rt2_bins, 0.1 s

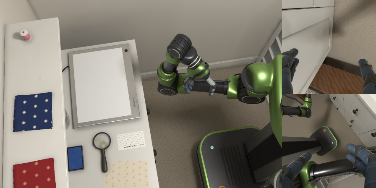R 329 -214 1080, -9 38 -92, 84 -47 -27, 76, tips 0 -47 146, 12 46 147, -12 46 147. L 445 597 479, 33 34 -88, -94 6 -33, 126, tips 0 75 145, 12 -74 147, -12 -74 147. Camera 612 277 2332, -3 -38 -92, -99 15 -3

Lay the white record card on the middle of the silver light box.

0 143 134 121 135 135 107 141 128 131 128 128 124 128 128 124 128 128 128 128 128 128 128 0 128 128 128 128 128 128 128 128 128
